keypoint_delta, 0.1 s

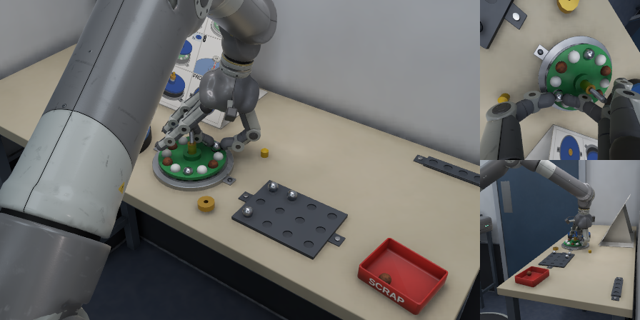R -51 669 906, -23 97 0, -97 -23 2, 12, tips 0 -21 158, 30 105 172, 0 14 160, -30 100 174. Camera 701, 0 61 79, 100 0 0

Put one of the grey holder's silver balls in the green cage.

R501501500488498501512503500t500504498i500501499m500496498r500500500
